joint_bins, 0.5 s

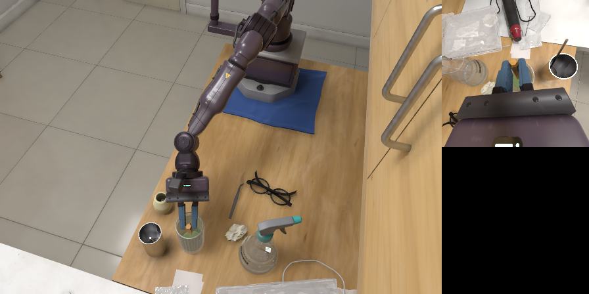R joints -1 70 -24 59 -77 -35 -102, 674 -49 137, 77 27 -58, 34 -94 0, 15. Camera 950 95 845, -57 -16 -81, -29 96 2

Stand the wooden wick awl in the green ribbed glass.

128 127 128 129 128 128 128 73
